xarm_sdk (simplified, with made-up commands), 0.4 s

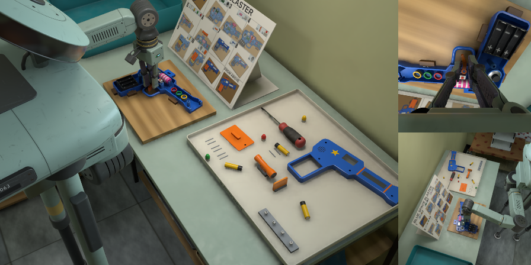R 560 301 57, -1 0 -100, -14 99 0, 15. Base. Camera -41 -734 1004, 43 56 -71, 78 -62 -3
arm.set_servo_cartesian([560.5, 301.3, 56.5, 180.0, -0.3, -172.0])
arm.set_gripper_position(103)
base.move(0.0, 0.0, 0.0)

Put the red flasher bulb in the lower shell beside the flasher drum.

arm.set_servo_cartesian([560.5, 301.2, 83.0, 180.0, -0.3, -172.0])
arm.set_gripper_position(104)
